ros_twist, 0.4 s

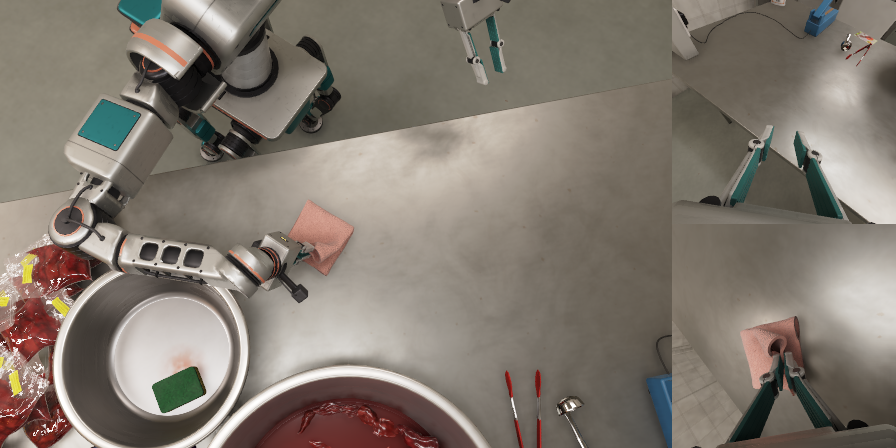R 558 -420 42, 13 47 -87, 4 -88 -47, 4. L 686 95 191, 63 -22 -74, -33 -94 0, 36. Camera 748 -588 1219, -14 21 -97, 83 55 0

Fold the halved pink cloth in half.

right_twist: {linear: {x: 0.001, y: 0.051, z: 0.130}, angular: {x: -0.05, y: 0.01, z: 0.00}}
right_gripper: {position: 0.000}
left_twist: {linear: {x: 0.000, y: 0.000, z: 0.000}, angular: {x: 0.00, y: 0.00, z: 0.00}}
left_gripper: {position: 0.036}
